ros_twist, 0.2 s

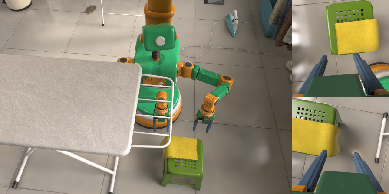R 385 66 403, 32 6 -95, 9 -99 -4, 59. L 373 277 425, 21 -3 -98, -1 -100 3, 59. Camera 944 49 1574, -55 -7 -84, -11 99 -1

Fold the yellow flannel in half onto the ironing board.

right_twist: {linear: {x: 0.113, y: 0.095, z: -0.020}, angular: {x: 0.16, y: -0.65, z: 0.17}}
right_gripper: {position: 0.055}
left_twist: {linear: {x: 0.121, y: 0.003, z: -0.056}, angular: {x: -0.06, y: -0.40, z: -0.03}}
left_gripper: {position: 0.055}
